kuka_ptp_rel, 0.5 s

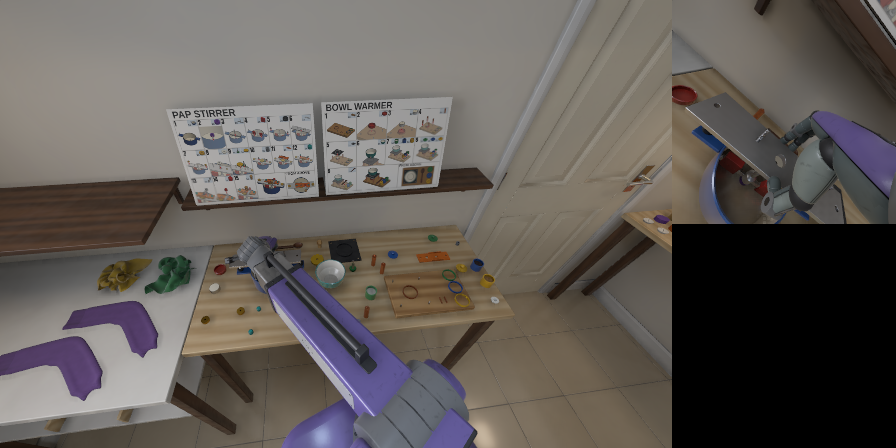R joints -15 82 61 -31 -50 45, 693 109 143, 8 -8 -99, 95 -30 10, 54, tips 18 13 109, 22 83 123, 3 81 123, -9 31 79, -18 32 70. Torso joints 708. Base. Camera 31 136 892, 66 -31 -69, -43 -90 0

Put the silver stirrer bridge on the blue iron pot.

PTP_REL {A1 1.26, A2 -0.94, A3 3.0, A4 1.86, A5 2.06, A6 -3.23}
GRIP(38.9)
